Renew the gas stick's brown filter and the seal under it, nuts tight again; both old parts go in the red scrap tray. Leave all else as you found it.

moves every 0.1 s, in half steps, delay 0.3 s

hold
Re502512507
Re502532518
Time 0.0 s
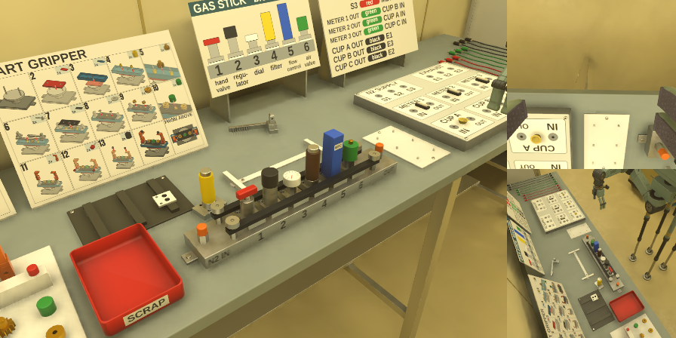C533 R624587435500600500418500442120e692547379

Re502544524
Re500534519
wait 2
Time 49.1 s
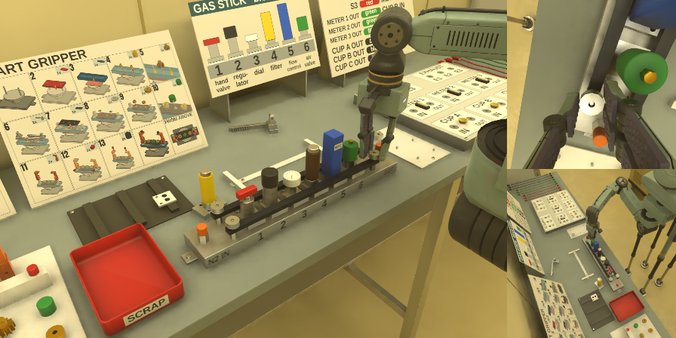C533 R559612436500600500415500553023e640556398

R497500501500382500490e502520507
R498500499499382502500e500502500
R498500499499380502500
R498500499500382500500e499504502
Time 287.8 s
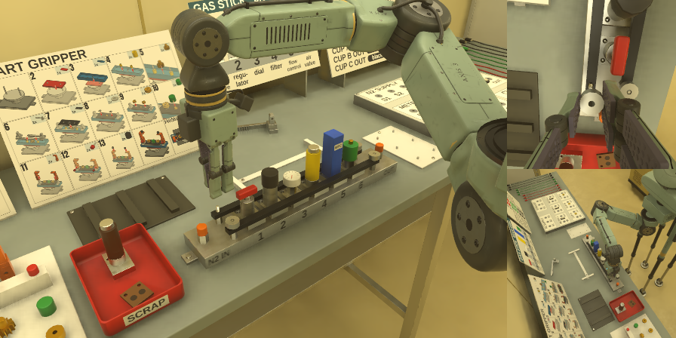C533 R478603396500600500564500423022e564548426

hold
hold
hold
R499504502
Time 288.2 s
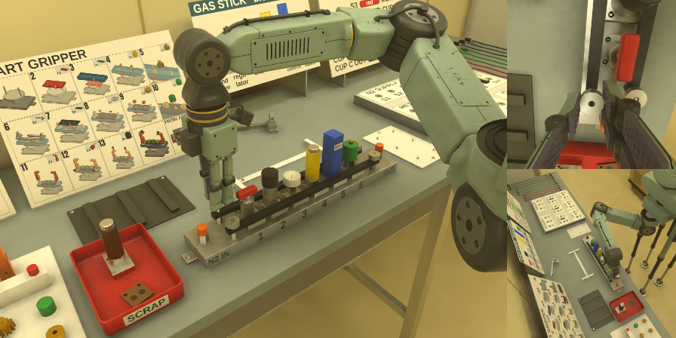C533 R478608396500600500564500423022e563551427

R497508501
R498510499
R500510500
R500510500
R500510500
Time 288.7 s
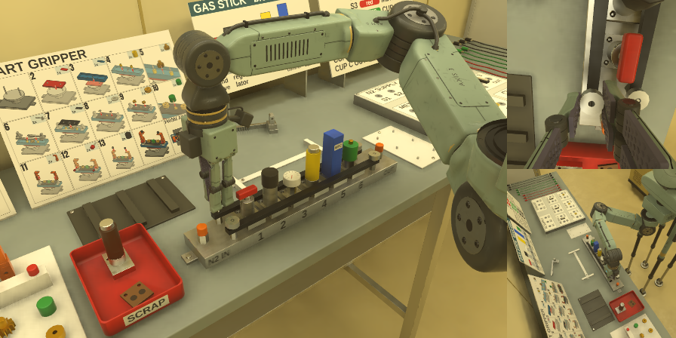C533 R478609397500600500564500423022e563552427

R500510500
R500510500
hold
hold
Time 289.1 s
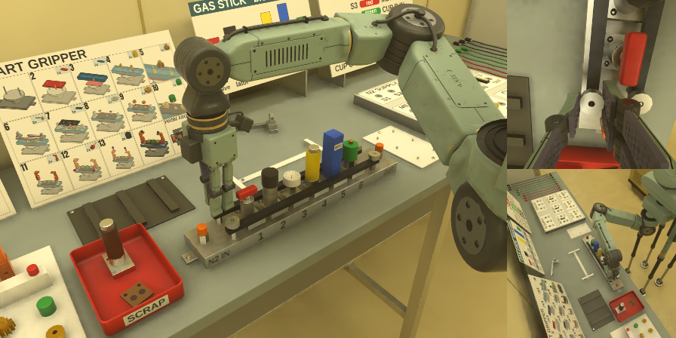C533 R478611396500600500564500423022e563553428

R500502500500548500500e499506502
R499502502500598500500
R500502500500614500500e500498500
R500502500500618500500e499504502
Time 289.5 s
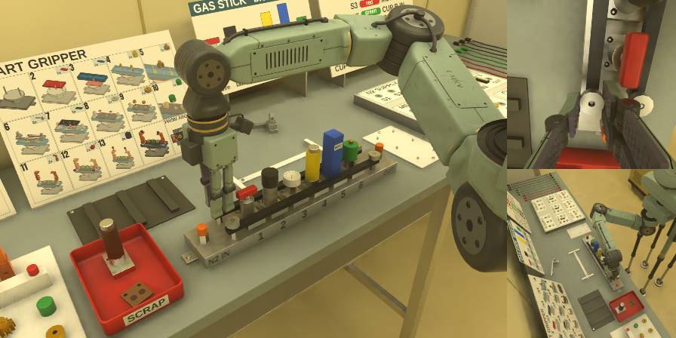C533 R478612396500600500560500420022e563553428

R500502500500620500500
R500502500500618500500e498502499
R500502500500616500500
R500502500500618500500e497506501
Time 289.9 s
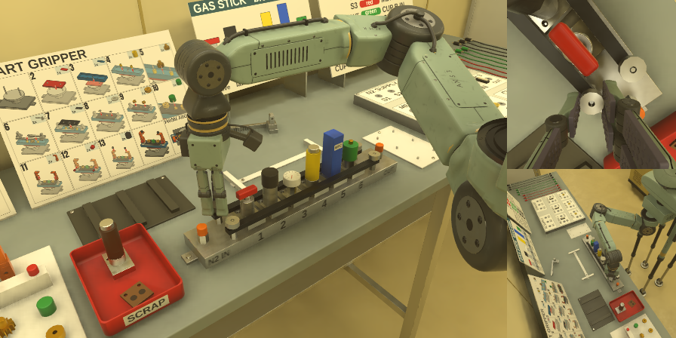C533 R478612397500600500477500403022e563554428

R498502499500620500500
R498502499500618500500e497502501
R498502499500620500500e497502501
R498502499500616500500
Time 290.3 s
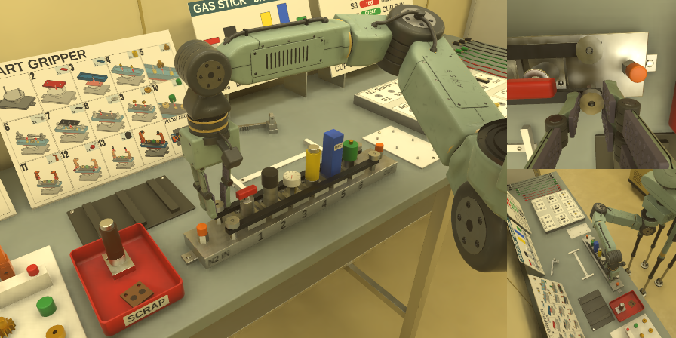C533 R478612397500600500410500456022e563553428

R498502499500608500500e499490496
R498502499500584500510e497508501
R498502499500508500506
R498500499500424500500
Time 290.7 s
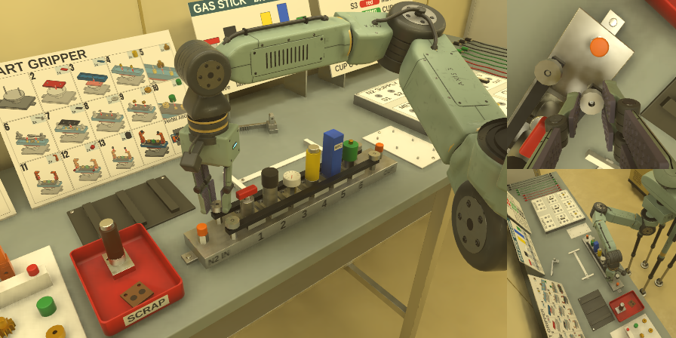C533 R478612397500600500409500541022e563552428

R500500500500390500500e494534511
R499500502500384500500
R500500500500382500500e493534508
R500502500500382500500
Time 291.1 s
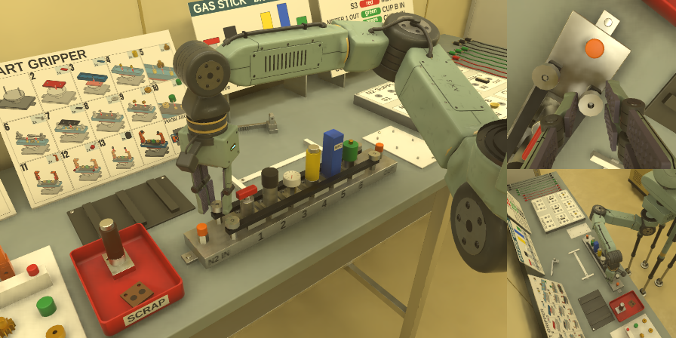C533 R478612396500600500404500529028e562557429

R500500500500384500500e492526504
R500500500500380500500
R498500499500382500500e496508501
R500500500500382500500e501490498
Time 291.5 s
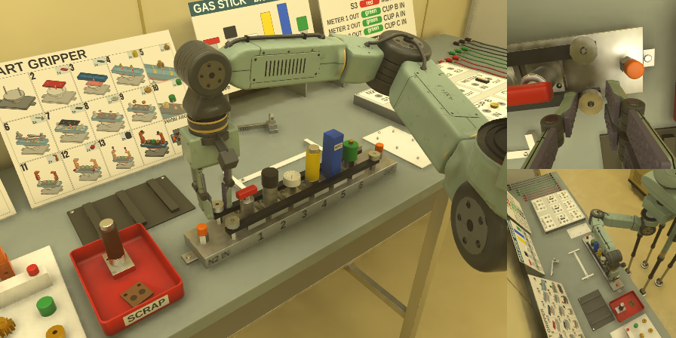C533 R478612397500600500417500444028e561564431

R500500500502384501500
R500500500502386501500e500500500
R500502500500392500500e503484497
R500500500500414500487
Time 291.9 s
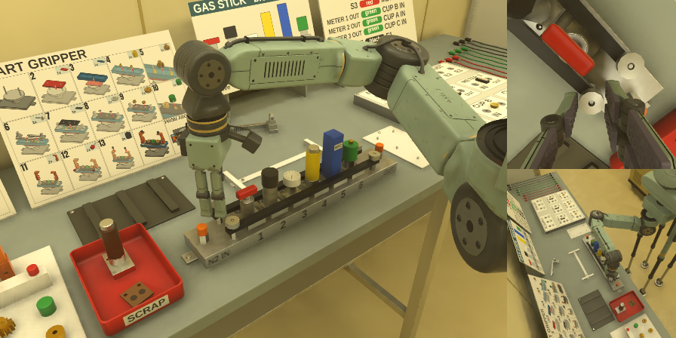C533 R478612397500600500492500400028e560566431

R500500500500492500500
R500500500500576500500e505480498
R500500500500612500500e508464494
R500500500500618500500
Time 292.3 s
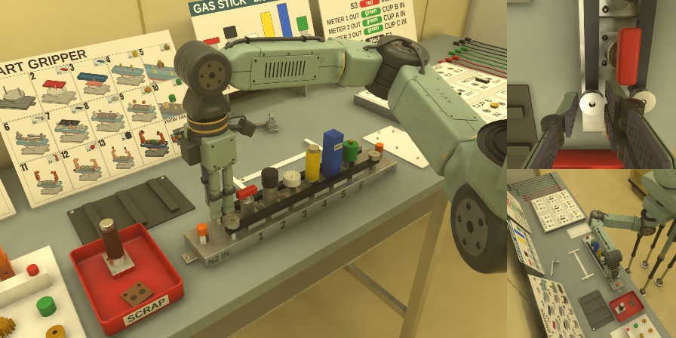C533 R478612396499600500556500417026e561566431

R500500500500616500500e507466492
R500500500500618500490
R501500498500616500500e506462489
R499500497500618500500
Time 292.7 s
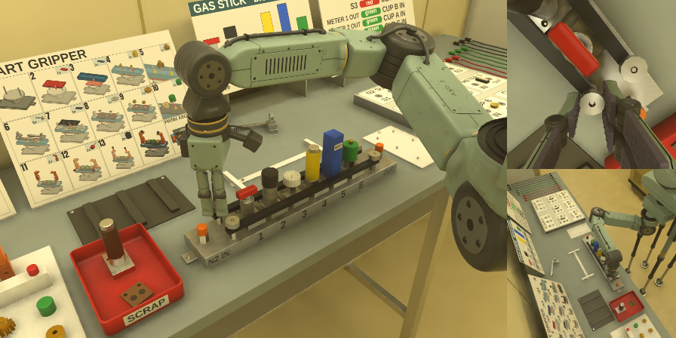C533 R478612397500600500477500403023e562561430

R499498497500618500500e499492497
R498498499500616500500
R498498499500616500500e499506502
R498498499499618502500
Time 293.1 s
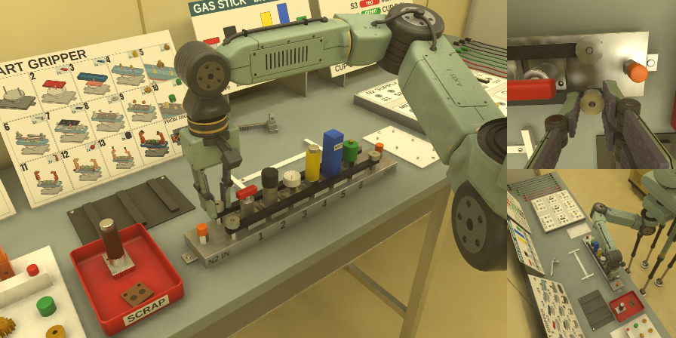C533 R478612397500600501410500457022e563553428

R496498499499606502500
R496498499502584501510
R496498499502506501506
R497498501500426500500e497522508
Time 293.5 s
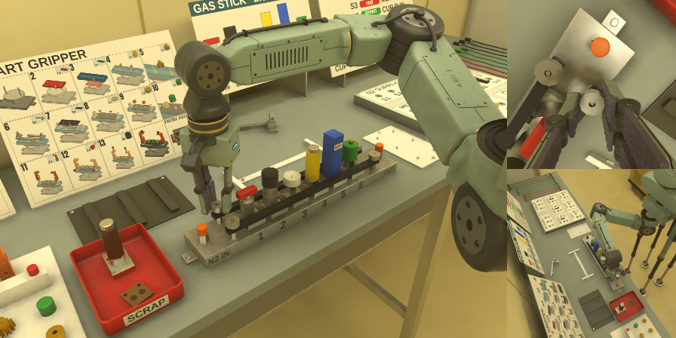C533 R479612397500600500409500542022e563553428

R499502502500390500500
R500500500500384500500e496536511
R500500500500382500500
R500500500500384500500e495534509
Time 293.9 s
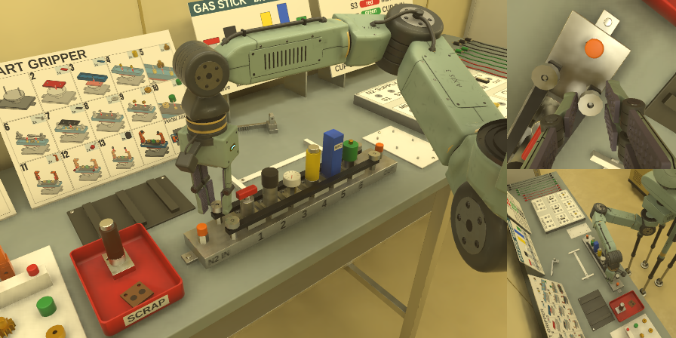C533 R478612397500600500404500529028e563553428

R500502500500382500500
R500500500500382500500e494530506
R500500500500384500500
R500500500500382500500e492526504
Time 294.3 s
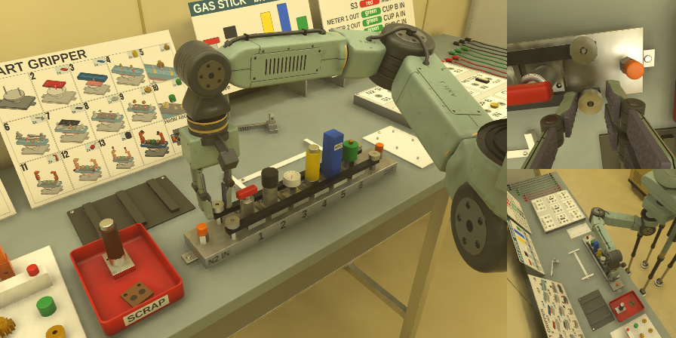C533 R478612397500600500417500444028e562561430

R500500500500384500500e501492498
R500500500502384501500e501490498
R500500500502394501500
R500502500500412500487e498502499
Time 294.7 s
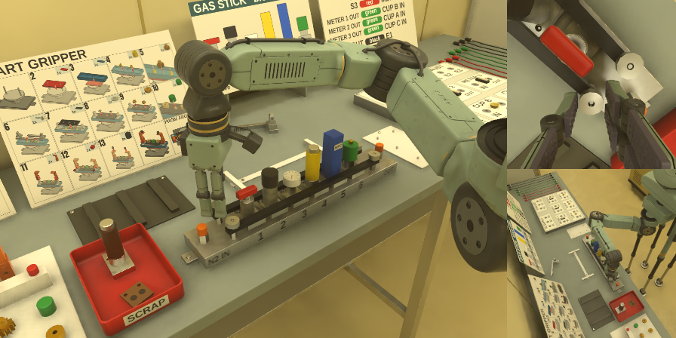C533 R478612396499600499492499400028e560568431

R500502500500492500500
R500498500500576500500e506466494
R500498500500612500500
R500498500500618500500
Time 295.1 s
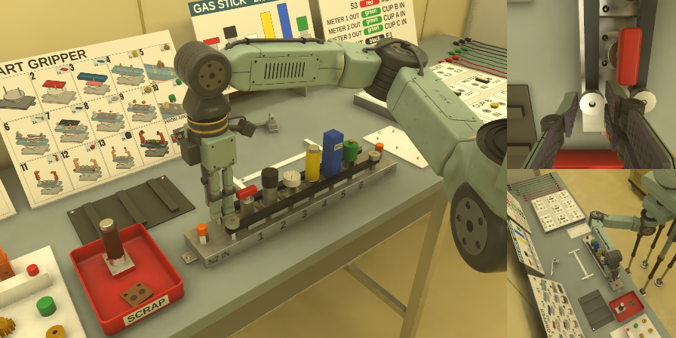C533 R478612397500600500556500417026e560567431

R500498500500616500500e505464491
R500498500500618500490
R500498500500618500500e504462489
R498498499500616500500
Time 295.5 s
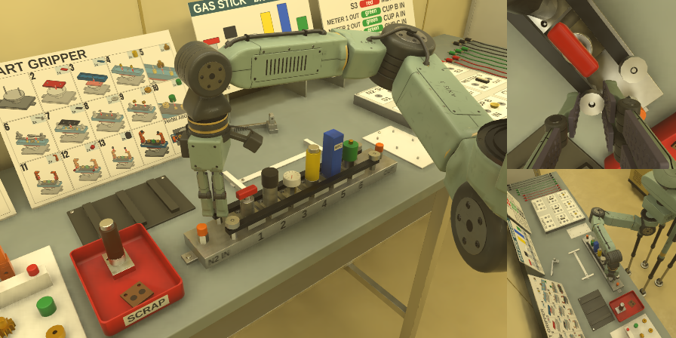C533 R478612397500600500478500403022e562561430

R498498499500616500500e499492497
R498498499500620500500
R498498499500620500500e497504501
R498498499500616500500
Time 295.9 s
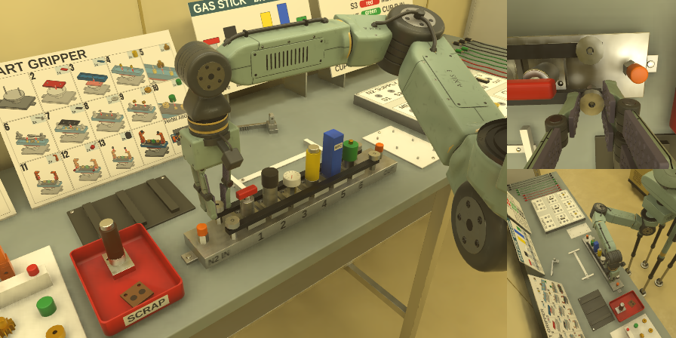C533 R478612397500600500410500456022e563553428

R498498499500608500500
R498498499500594500500
R498498499500556500500
hold
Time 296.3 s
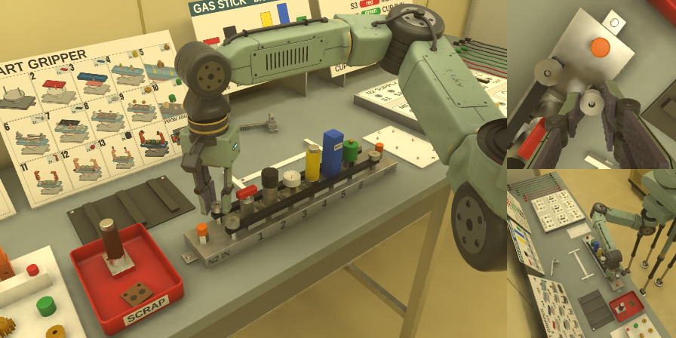C533 R478612397500600500409500542022e563553428

R498498499500502500500
hold
R498498499500492500510
R498498499500450500506
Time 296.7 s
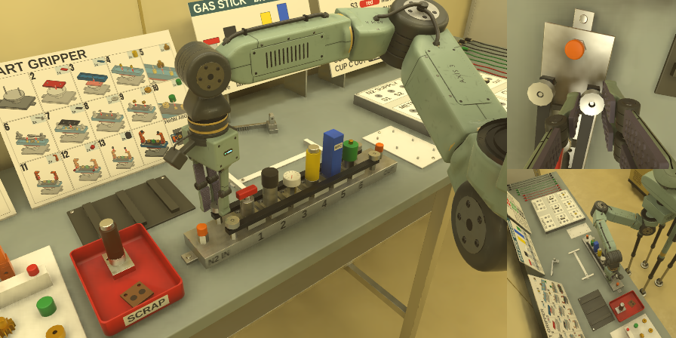C533 R479612396500600500429500570022e564550427

R498498499500404500500e494530511
R499500502500386500500
R500500500500382500500e494536511
R500502500500384500500
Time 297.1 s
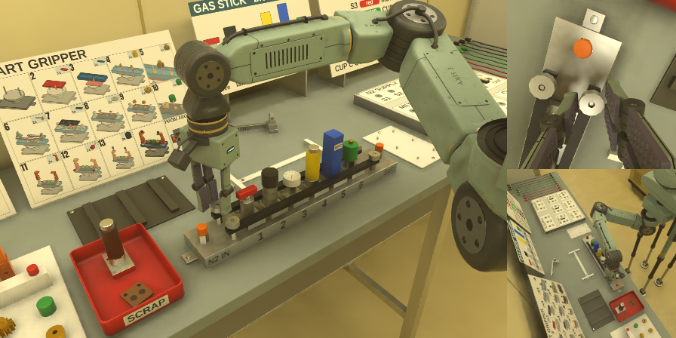C533 R478612396500600500413500550028e563551427

R500500500500382500500e493534508
R500500500500384500500
R500500500502384501500e492526504
R500502500502382501500
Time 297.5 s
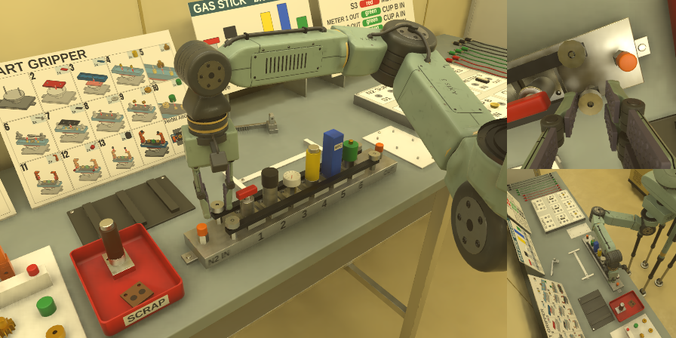C533 R478612396500600500407500464028e562560430

R500500500501384498500e490524503
R500500500501384498500e498494499
R500500500500384500500e503490499
R500500500500392500500
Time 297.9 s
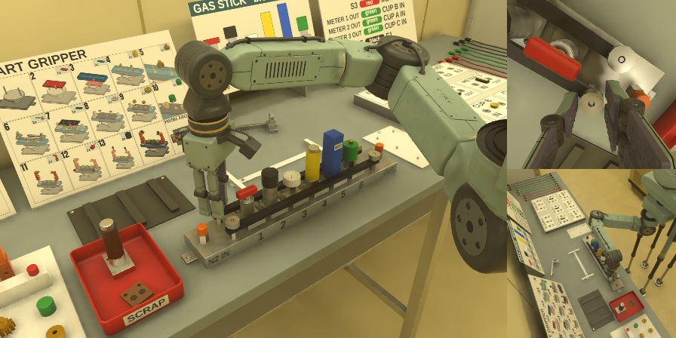C533 R478612396499600500470500405028e561567431

R500500500500414500487e497508501
R498500499500492500500e505480498
R500500500500576500500e508466494
R500500500500612500500
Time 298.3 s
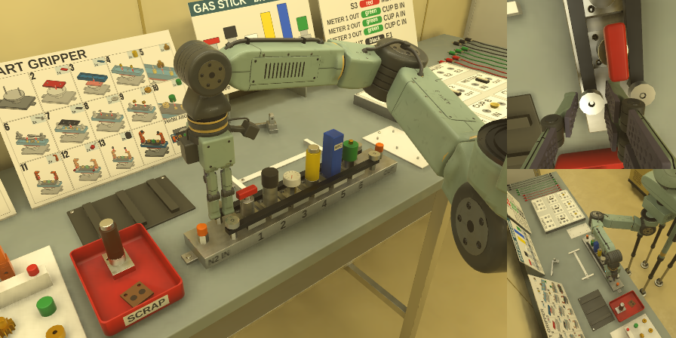C533 R478612396500600500550500414028e560568431

R500500500500616500500e506470494
R500500500500616500500
R501500498500620500490e508462490
R501500498500618500500
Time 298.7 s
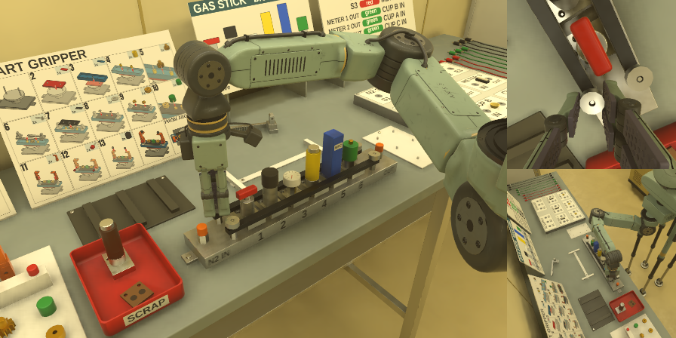C533 R478612397500600500500500400023e561563430

R501500498500618500500
R499500497500616500500e501492498
R499500497500616500500
R499500497500616500500e497504501
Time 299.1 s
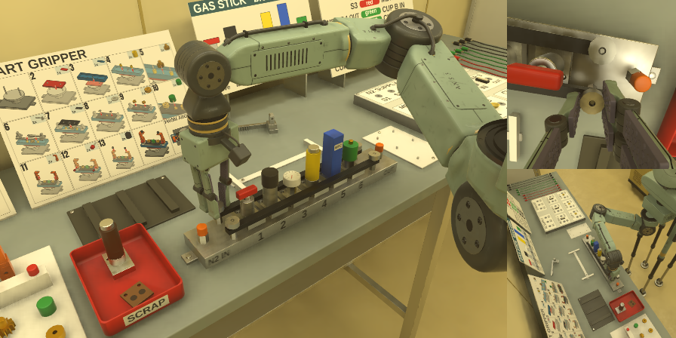C533 R478612397500600500421500438022e563555428

R496500499500614500500
R496498499500608500500
R496498499499584502510
R496498499499506502506
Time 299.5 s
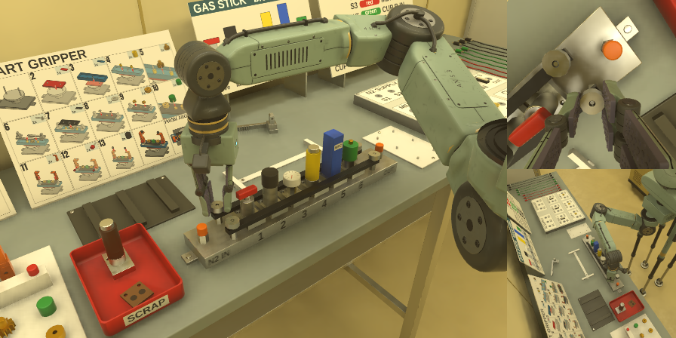C533 R479612397501600500402500522022e563553428

R497500501502424501500e495522507
R499502502500390500500
R500500500500384500500e494536511
R500500500500382500500
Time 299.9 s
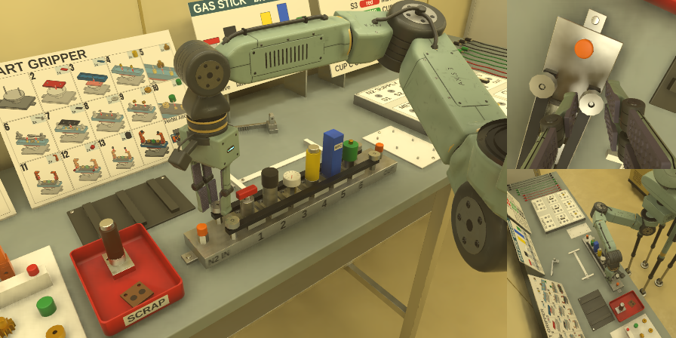C533 R478612396500600500413500549028e563551427

R500500500500384500500e493532508
R500500500500382500500
R500500500500384500500e494530506
R500500500500382500500
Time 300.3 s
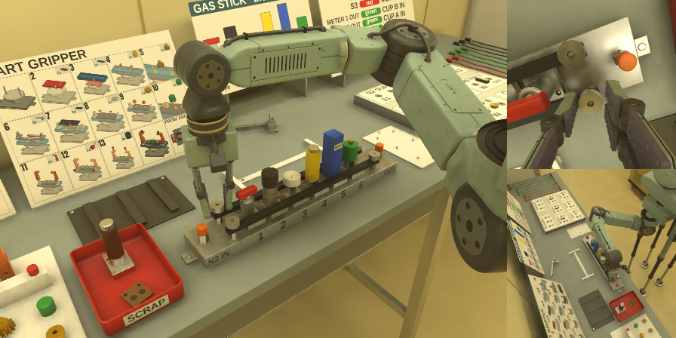C533 R478612396500600500407500464028e562559430

R500500500502382501500e492526504
R500500500502382501500e501492498
R500500500500384500500e501490498
R500500500500390500500
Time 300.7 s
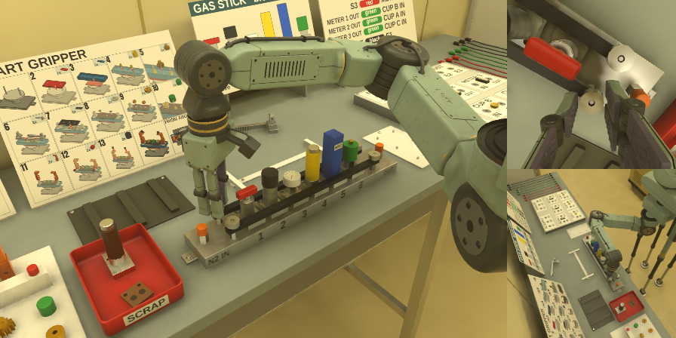C533 R478612397500600500469500405028e561566431

R500502500500414500487e497508501
R500502500500492500500e504476495
R500498500500574500500e506464494
R500498500500612500500
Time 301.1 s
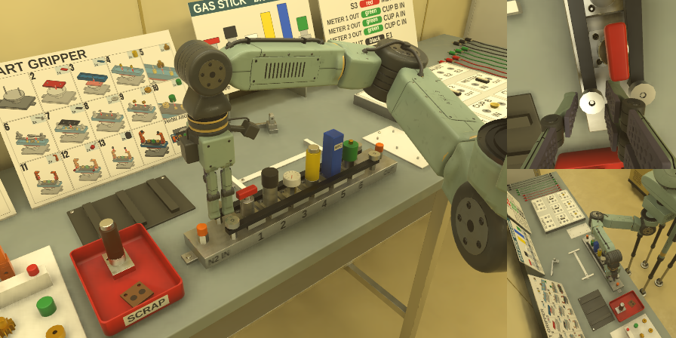C533 R478612396499600500550500413028e560568431

R500498500500620500500e506468494
R500498500500618500500
R500498500500616500490e506462489
R500498500500618500500
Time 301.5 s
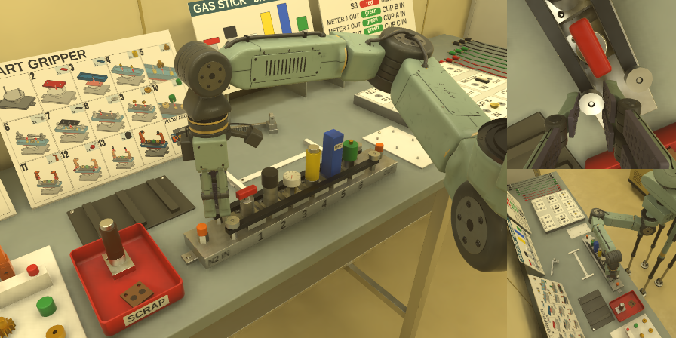C533 R478612396500600500499500400023e561563431

R500498500500618500500
R498498499500618500500e499492497
R498498499500618500500
R498498499500616500500e498500499
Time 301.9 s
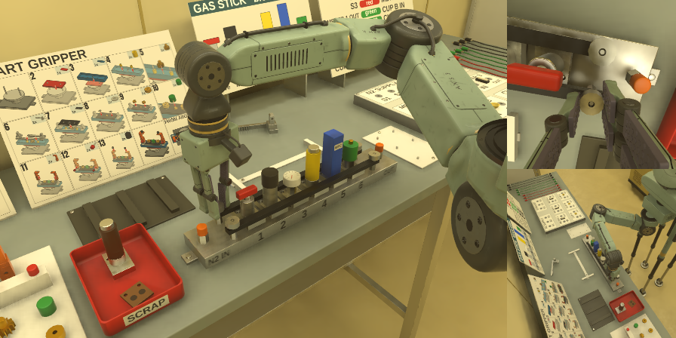C533 R478612396500600500422500438022e563555429

R498498499500616500500
R498498499500608500500
R498498499500586500510
R498498499500506500506
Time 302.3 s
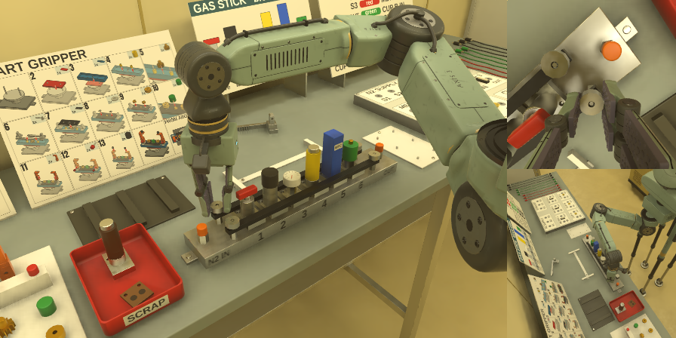C533 R478612397500600500402500522022e563553428

R498498499500424500500e495524509
R500500500500388500500
R500500500500382500500e494536511
R500500500500382500500
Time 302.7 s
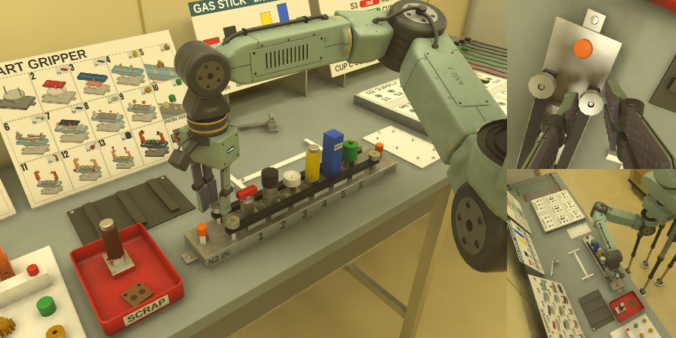C533 R478612396500600500413500550028e563551427

R500500500500382500500e493534508
R500502500503382499500
R500500500502384501500e492530506
R500500500500382500500
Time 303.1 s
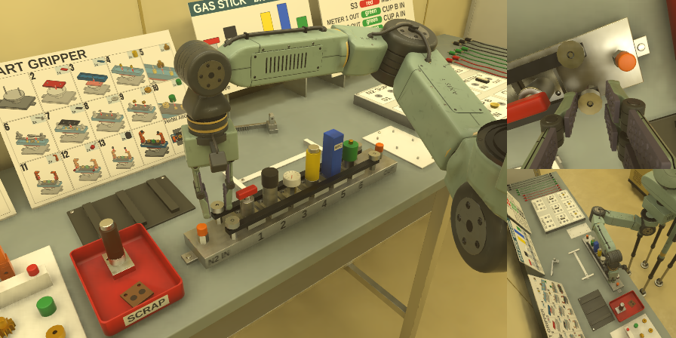C533 R478612396500600500407499463028e562559430

R500500500500382500500e492526504
R500500500500380500500e501492498
R500500500501386498500e501488498
R500500500500392500500
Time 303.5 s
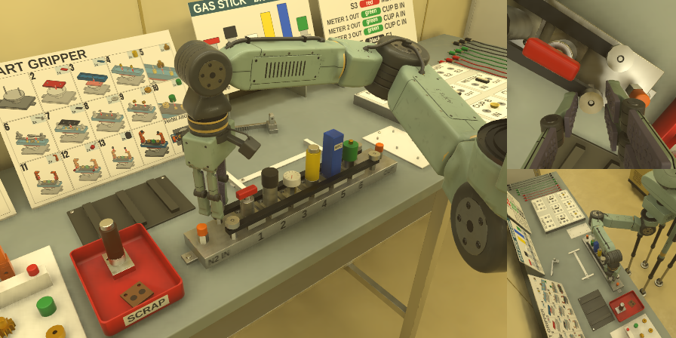C533 R478612396499600500470500405028e561567431

R500500500500406500500e499508502
R499502502500444500500
R500500500502482501500
hold
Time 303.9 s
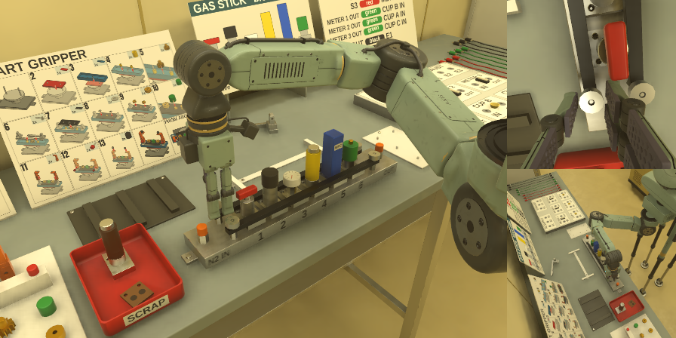C533 R478612396500600499551499414028e560568431

hold
R500500500500550500487e505482498
R500500500500600500500
R500498500500616500500e508466494
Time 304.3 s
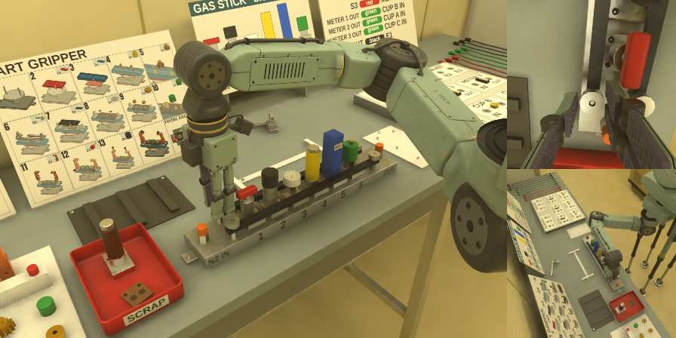C533 R478612396500600500564500423028e560568431

R500498500500618500500
R500498500500620500500e509464493
R500498500499620502500e510458489
R498498499499616502490
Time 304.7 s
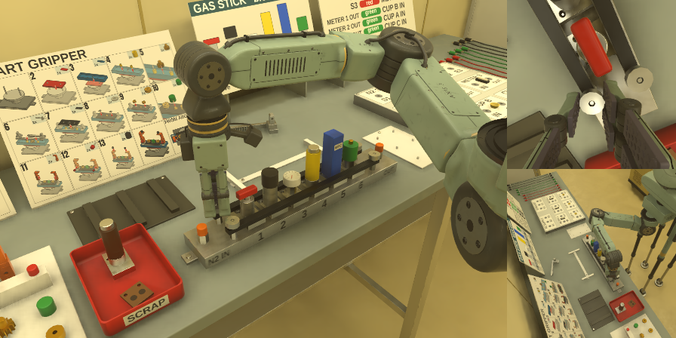C533 R478612397500600500501500400023e561563430

R498498499500618500500
R498498499500618500500e501494498
R498498499500618500500
R498498499500616500500e499504502
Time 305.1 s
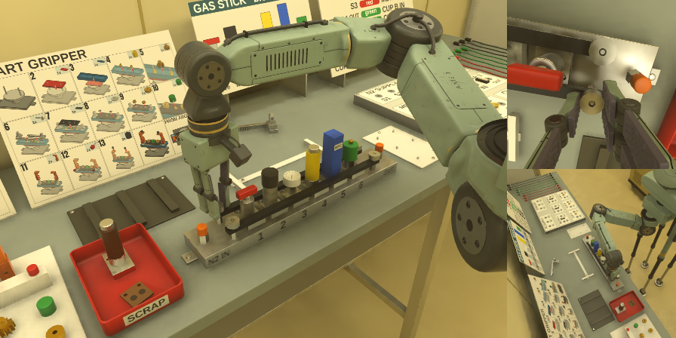C533 R478612397500600500422500438022e563555428

R498498499502616501500
R498498499502606501500
R498498499500588500510
R497498501499508502506
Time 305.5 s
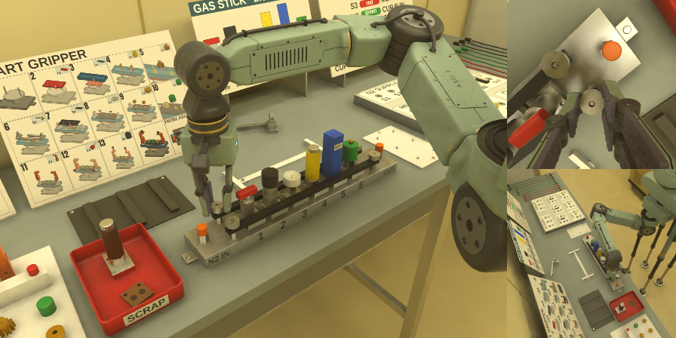C533 R478612396501600500402501521022e563553428

R497498501499424502500e497522508
R500500500500388500500
R500500500502382501500
R500500500500384500500e492536510
